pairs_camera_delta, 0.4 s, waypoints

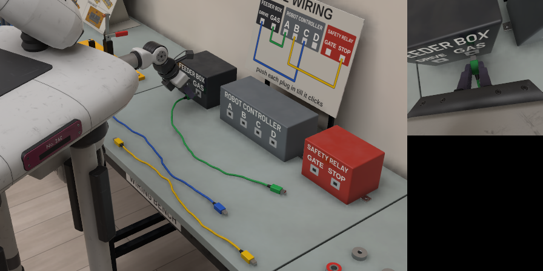R -50 -144 2065, 46 52 72, 58 44 -69, 17. Base. Camera 1049, 0 -84 -54

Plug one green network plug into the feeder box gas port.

position x=+8 y=-4 z=+5 rotation rx=+0.1 ry=+0.0 rz=+0.0 grip=-17 | base forward=+0 left=+0 turn_left=+0.0
